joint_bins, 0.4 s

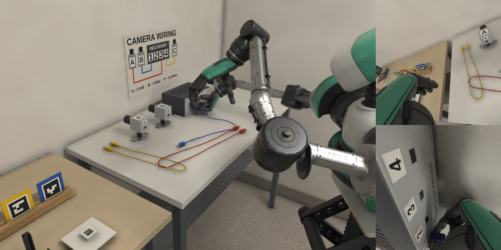R joints 38 67 -10 51 106 -61 115, 595 -634 59, 94 35 0, 1 -3 -100, 3, tips 16 34 124, 16 59 125, 7 45 63, -10 43 56, -22 42 51. L joints 106 2 -57 86 54 -115 67, 491 -82 295, 0 0 -100, -100 0 0, 96, tips 15 12 123, 21 -106 124, 4 -106 125, -13 -107 122, -28 -104 102. Torso joints 204. Base. Camera 486 762 612, 9 -90 -43, -100 -10 0

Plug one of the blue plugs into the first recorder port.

63 149 165 155 157 137 128 28 128 122 128 128 134 128 128 128 130 128 127 129 128 127 129 128 128 128 128 128 128 128 255 128 128 128 128 128 128 128 128 128 128 128 128 128 128 128 128 128 128 128
